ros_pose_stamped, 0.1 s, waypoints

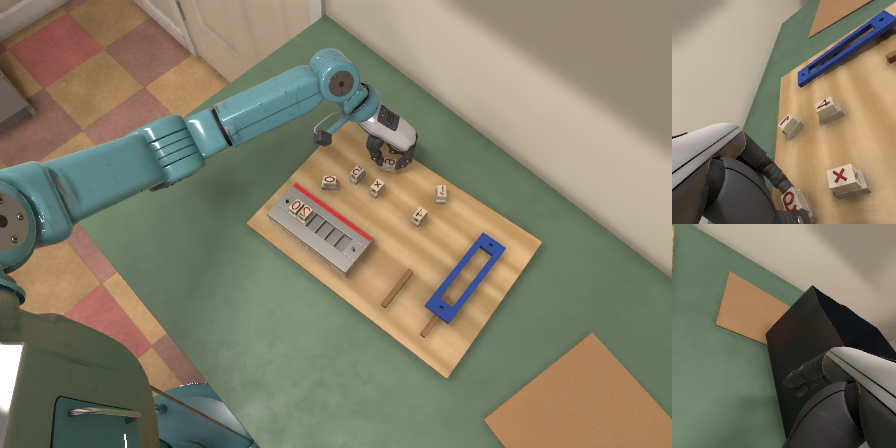R 465 -82 917, 0 0 -100, 100 0 0, 96, tips 15 -12 123, 21 106 124, 4 106 125. L 511 526 839, 0 -1 -100, -96 26 0, 9, tips 15 -29 124, 15 -62 126, 7 -44 71. Base. Camera 413 34 1655, -1 41 -91, 100 -4 -3
right_pose: {position: {x: 0.4654, y: -0.0816, z: 0.9172}, orientation: {x: -0.707, y: -0.707, z: 0.000, w: 0.000}}
right_gripper: {position: 0.0960}
right_thumb: {thumb_x: 0.0150, thumb_y: -0.0119, thumb_z: 0.1231}
right_index: {index_x: 0.0212, index_y: 0.1056, index_z: 0.1243}
right_middle: {middle_x: 0.0040, middle_y: 0.1062, middle_z: 0.1253}
left_pose: {position: {x: 0.5108, y: 0.5256, z: 0.8388}, orientation: {x: 0.606, y: -0.795, z: 0.004, w: 0.002}}
left_gripper: {position: 0.0087}
left_thumb: {thumb_x: 0.0153, thumb_y: -0.0290, thumb_z: 0.1243}
left_index: {index_x: 0.0153, index_y: -0.0615, index_z: 0.1255}
left_middle: {middle_x: 0.0066, middle_y: -0.0439, middle_z: 0.0707}
base: {forward: 0.0000, left: 0.0000, turn_left: 0.000}

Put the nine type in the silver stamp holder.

right_pose: {position: {x: 0.4657, y: -0.0817, z: 0.9163}, orientation: {x: -0.707, y: -0.707, z: 0.000, w: 0.000}}
left_pose: {position: {x: 0.5109, y: 0.5255, z: 0.8388}, orientation: {x: 0.606, y: -0.795, z: 0.004, w: 0.002}}
left_gripper: {position: 0.0000}
left_thumb: {thumb_x: 0.0164, thumb_y: -0.0457, thumb_z: 0.1194}
left_index: {index_x: 0.0175, index_y: -0.0465, index_z: 0.1204}
left_middle: {middle_x: 0.0066, middle_y: -0.0439, middle_z: 0.0684}
base: {forward: -0.0001, left: -0.0003, turn_left: 0.000}
